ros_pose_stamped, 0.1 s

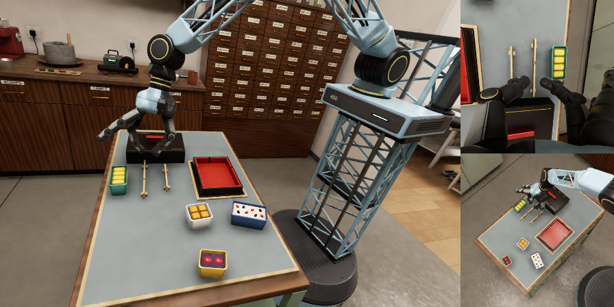R 891 -71 121, 25 26 -93, 96 -20 20, 18, tips 0 -27 175, 30 123 158, 0 15 176, -30 123 158. Camera 1006 586 497, -46 -74 -49, -88 44 16
pose: {position: {x: 0.8914, y: -0.0710, z: 0.1209}, orientation: {x: -0.752, y: -0.633, z: -0.180, w: 0.018}}
gripper: {position: 0.0185}
thumb: {thumb_x: 0.0000, thumb_y: -0.0266, thumb_z: 0.1753}
index: {index_x: 0.0303, index_y: 0.1233, index_z: 0.1580}
middle: {middle_x: 0.0000, middle_y: 0.0152, middle_z: 0.1759}
ring: {ring_x: -0.0303, ring_y: 0.1233, ring_z: 0.1580}

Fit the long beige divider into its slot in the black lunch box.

pose: {position: {x: 0.8982, y: -0.0824, z: 0.1005}, orientation: {x: -0.758, y: -0.631, z: -0.164, w: -0.005}}
gripper: {position: 0.0174}
thumb: {thumb_x: 0.0000, thumb_y: -0.0236, thumb_z: 0.1743}
index: {index_x: 0.0303, index_y: 0.1248, index_z: 0.1577}
middle: {middle_x: 0.0000, middle_y: 0.0152, middle_z: 0.1769}
ring: {ring_x: -0.0303, ring_y: 0.1248, ring_z: 0.1577}
